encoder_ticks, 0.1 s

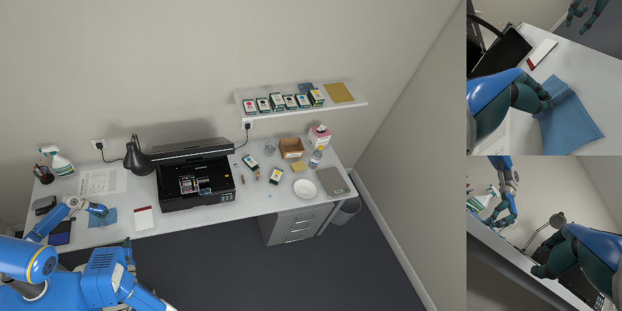R joints -26 36 -43 109 -112 -58 127, 375 -212 770, 88 -8 -47, 47 -5 88, 26, tips 15 19 124, 15 75 125, 6 44 74. L joints 46 13 -41 67 68 -68 -51, 567 -62 775, 0 0 -100, -2 100 0, 0, tips 14 -38 125, 21 -52 126, 5 -51 126. Torso joints 600. Base. Camera -339 -565 2387, 59 -17 -79, -21 -98 5
1752,2461,1563,3287,778,1392,3495,26,15,19,124,15,75,125,6,44,74,2568,2201,1584,2810,2817,1270,1465,0,14,-38,125,21,-52,126,5,-51,126,600,0,0,2048

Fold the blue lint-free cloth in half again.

1752,2461,1563,3286,778,1392,3495,26,16,18,124,15,75,125,6,44,75,2569,2223,1590,2889,2782,1249,1582,0,17,-56,119,20,-40,121,5,-46,124,600,0,0,2048
